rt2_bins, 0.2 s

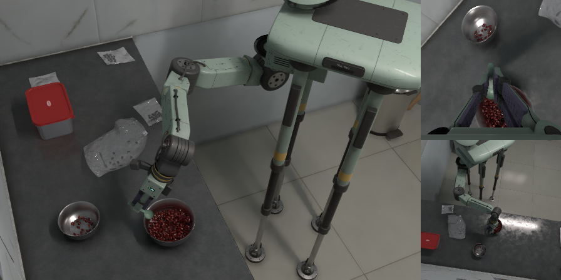R 396 664 116, 37 26 -89, 10 -97 -24, 8. Camera -44 1352 1325, 22 -62 -75, -93 -38 4

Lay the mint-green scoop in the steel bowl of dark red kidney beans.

0 111 124 126 106 140 120 242
